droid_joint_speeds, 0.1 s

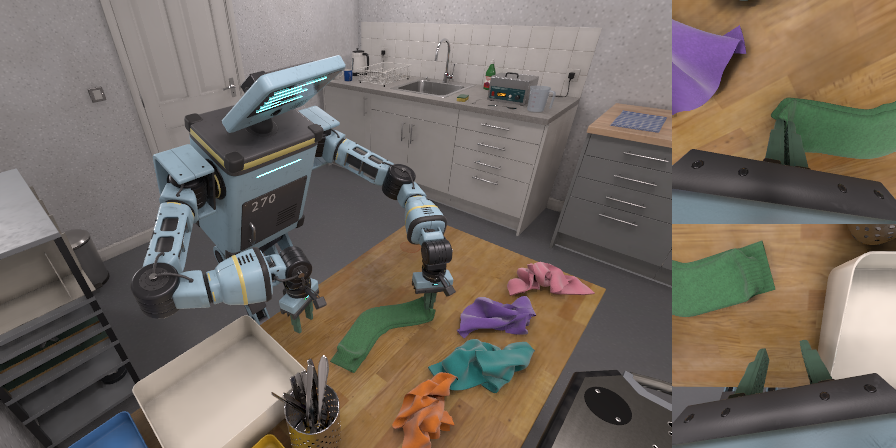R joints 90 45 -85 115 74 -86 58, 421 -182 875, -1 2 -100, 21 -98 -2, 44. L joints 92 19 -89 55 79 -75 -3, 606 174 797, -1 -1 -100, -65 -76 1, 3. Torso joints 455. Base. Camera 1008 -600 1651, -61 58 -54, 71 70 -4

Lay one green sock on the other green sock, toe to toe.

[-0.02, 0.16, 0.09, -0.11, 0.12, 0.12, -0.28, 0.60, 0.12, 0.06, -0.15, 0.62, -0.33, -0.15, 0.69, 1.00, 0.000, 0.000, 0.000, 0.00]
